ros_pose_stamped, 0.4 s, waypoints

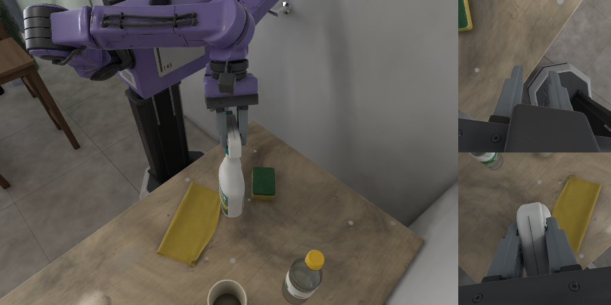R 586 -215 307, 34 -25 -91, -58 -81 0, 28. L 386 -69 165, 18 -38 -91, -90 -43 0, 28. Camera 867 -504 755, -45 45 -77, 70 72 1
right_pose: {position: {x: 0.5856, y: -0.2148, z: 0.3067}, orientation: {x: 0.930, y: -0.298, z: 0.207, w: 0.067}}
right_gripper: {position: 0.0283}
left_pose: {position: {x: 0.3858, y: -0.0695, z: 0.1652}, orientation: {x: 0.826, y: -0.521, z: 0.180, w: 0.115}}
left_gripper: {position: 0.0278}

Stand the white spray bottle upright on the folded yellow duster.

right_pose: {position: {x: 0.5680, y: -0.3089, z: 0.2971}, orientation: {x: 0.868, y: -0.447, z: 0.190, w: 0.100}}
right_gripper: {position: 0.0183}
left_pose: {position: {x: 0.3850, y: -0.0690, z: 0.1656}, orientation: {x: 0.826, y: -0.521, z: 0.181, w: 0.113}}
